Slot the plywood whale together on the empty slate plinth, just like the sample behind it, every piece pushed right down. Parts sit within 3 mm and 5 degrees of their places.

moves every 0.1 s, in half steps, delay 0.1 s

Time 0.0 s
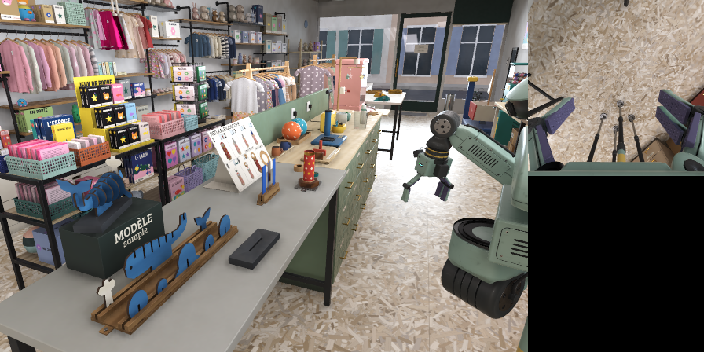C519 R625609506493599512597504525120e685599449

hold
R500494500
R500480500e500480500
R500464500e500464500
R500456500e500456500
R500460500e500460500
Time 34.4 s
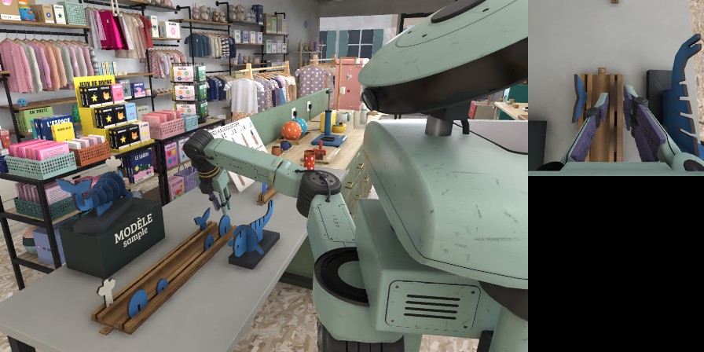C519 R467618511516591538592500461024e533580443

R500538498
R500534498
R500522500
R500514500
R500506500
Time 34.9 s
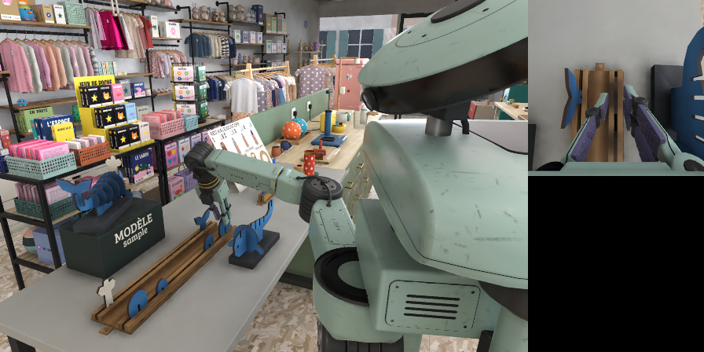C519 R467625510516591538592500461024e534583443

hold
hold
R500500500500500500476
hold
hold
hold
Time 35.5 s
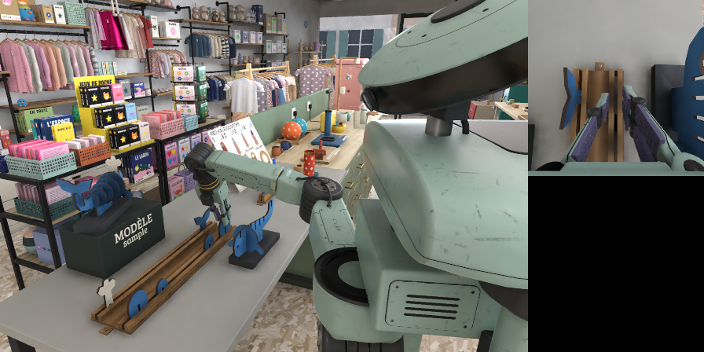C519 R467625510516591538592500461010e535583443

hold
hold
hold
hold
hold
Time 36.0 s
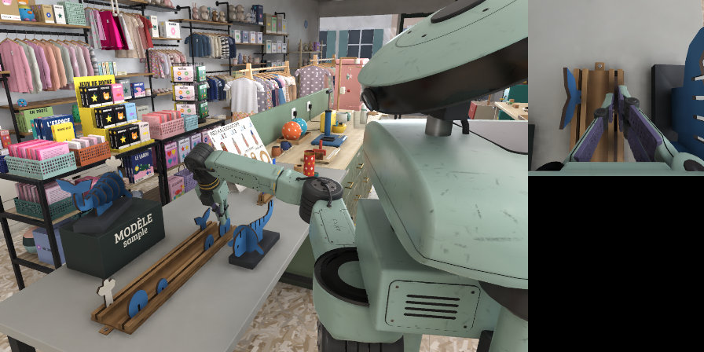C519 R467625510516591538592500461005e535583443

hold
R500484500
R500468500
R500448498500498500500
R503440496500496500500
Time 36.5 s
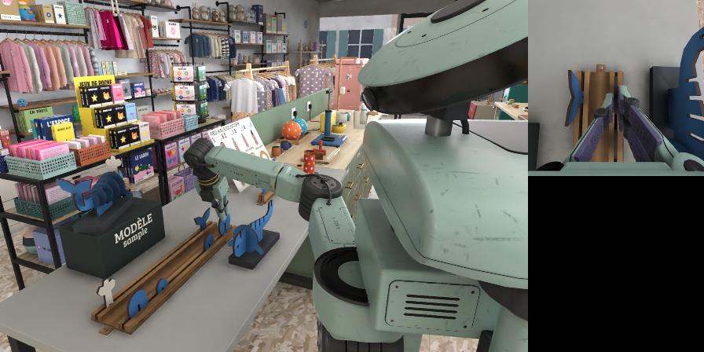C519 R467617510516591538592500462005e534580443

R508438493500490500500
R512448490500482500500
R517462485500472500500
R520476482500466500500
R523484480500464500500
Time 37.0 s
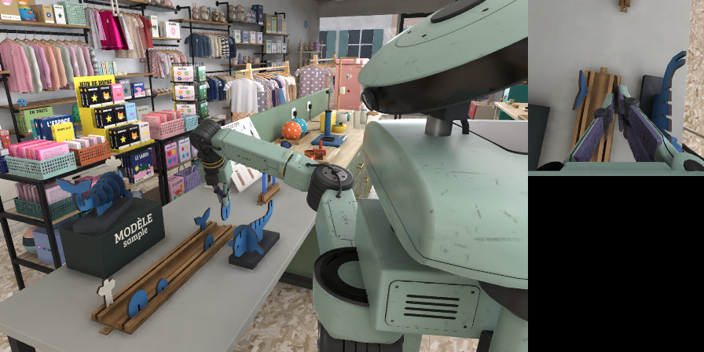C519 R470607507508591541598500480005e542575441

R523486480498462500500
R523486480498462500500
R523486478498462500500
R523488478500462500500
R523488480500462500500
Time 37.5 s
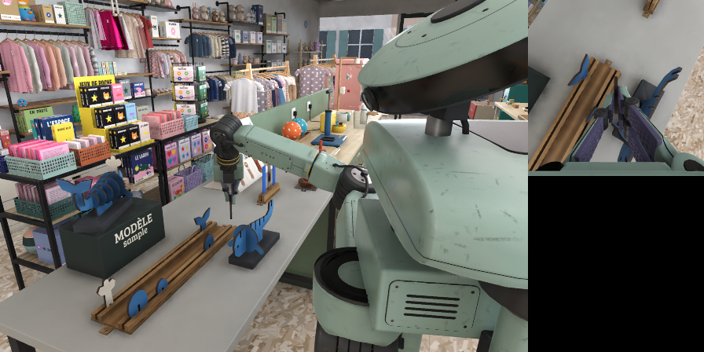C519 R476603501494591542599500515005e557576439

R523486480500462500500
R523486478498462500500
R523486478498462500500
R523486478498462500500e535518491
R523488478500462500500
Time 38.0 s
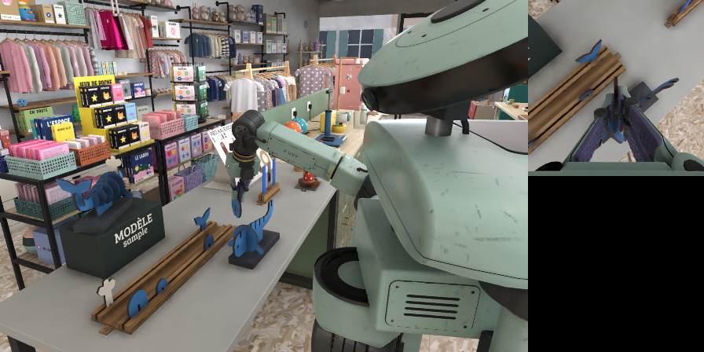C519 R483599495479591536586500552005e569579436

R523488478500462500500
R525486479500462500500
R525486479498462500500
R523486478498462500500
R523486478498462500500
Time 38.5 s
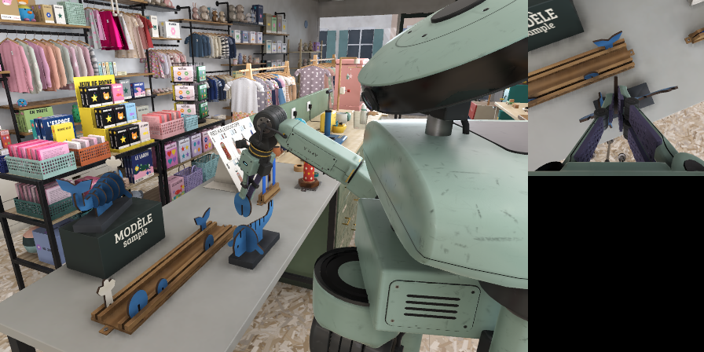C519 R489595489468591526563500578005e576583433

R521488480500464500500
R520488482500468500500
R517492485500474500500
R510494490500482500500
R505498495
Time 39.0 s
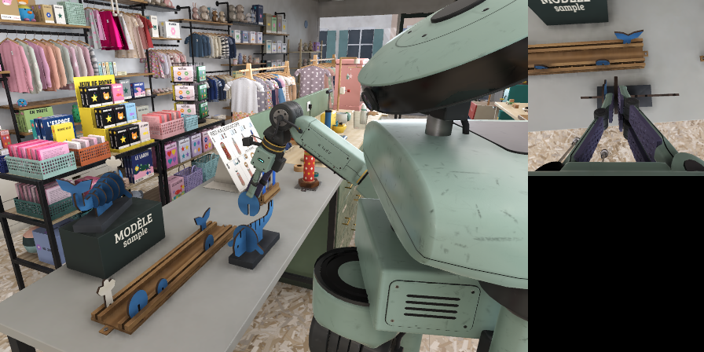C519 R493593485462591519543500590005e580585432

hold
R500500500
hold
R500502500500498500500
R500510500
R500520500
R498538500
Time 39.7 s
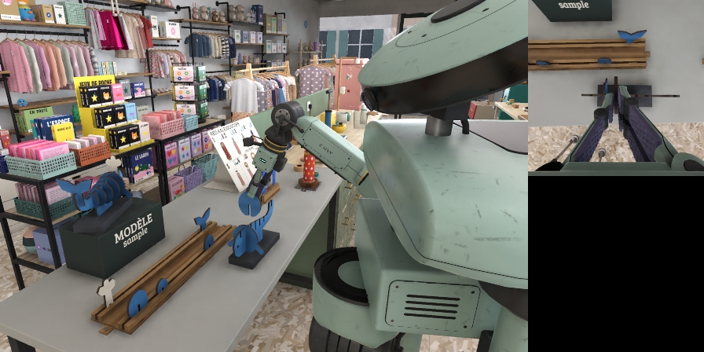C519 R493595485462591518542499591005e580587431

R498550500
R500554500
R502550500e504546501
R500538500e499544504
R500526500e500524500
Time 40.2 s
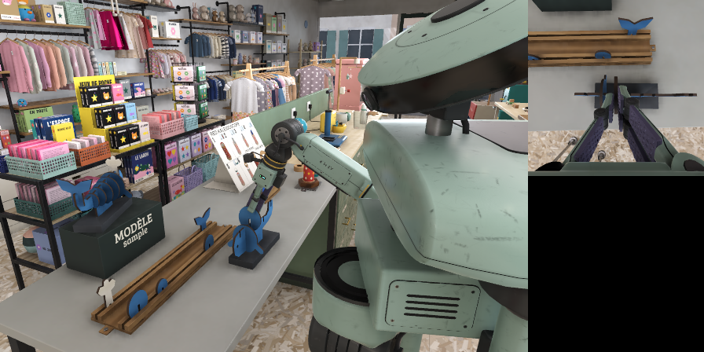C519 R493608485462591518542500591005e582597431

R500518500
R500510500
hold
hold
hold
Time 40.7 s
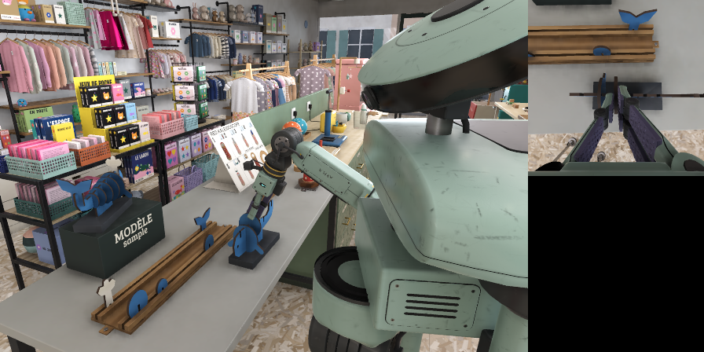C519 R493610485462591518542500591005e583598431

R500506500e496510501
R500512500e495522503
R500518500e496522501
R500520500
R500518500
